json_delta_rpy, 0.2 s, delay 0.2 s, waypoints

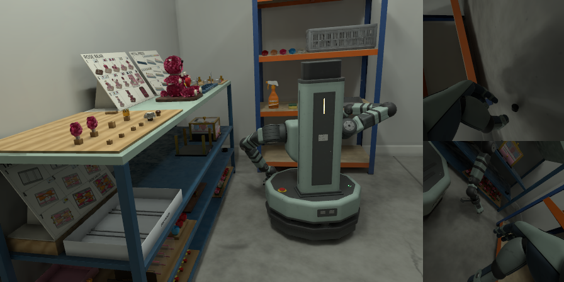R 386 -216 365, 0 0 -100, 51 86 0, 81, tips 12 -11 103, 18 89 104, 4 89 105, -11 90 102. L 521 176 49, 50 50 -71, -70 71 0, 17, tips 13 -19 105, 13 -60 106, 6 -37 62, -8 -34 56. Base. Camera -1657 532 1026, 96 2 -28, 0 -100 -7

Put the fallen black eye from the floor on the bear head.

{"right": {"position": {"x": 0.0, "y": -0.6, "z": 0.0}, "rotation": {"roll": 0.0, "pitch": 0.0, "yaw": 0.5}, "thumb": {"thumb_x": 0.5, "thumb_y": 0.9, "thumb_z": 0.5}, "index": {"index_x": 0.0, "index_y": -0.8, "index_z": -0.1}, "middle": {"middle_x": 0.1, "middle_y": 0.1, "middle_z": 0.5}, "ring": {"ring_x": 0.0, "ring_y": 0.1, "ring_z": -0.2}}, "left": {"position": {"x": 8.0, "y": 8.0, "z": -20.0}, "rotation": {"roll": 0.1, "pitch": 0.1, "yaw": -1.9}, "thumb": {"thumb_x": -0.1, "thumb_y": -0.1, "thumb_z": 0.0}, "index": {"index_x": -0.1, "index_y": 0.1, "index_z": 0.0}, "middle": {"middle_x": 0.0, "middle_y": -0.1, "middle_z": -0.1}, "ring": {"ring_x": 0.0, "ring_y": -0.1, "ring_z": -0.8}}, "base": {"forward": 0.1, "left": -0.4, "turn_left": 0.0}}
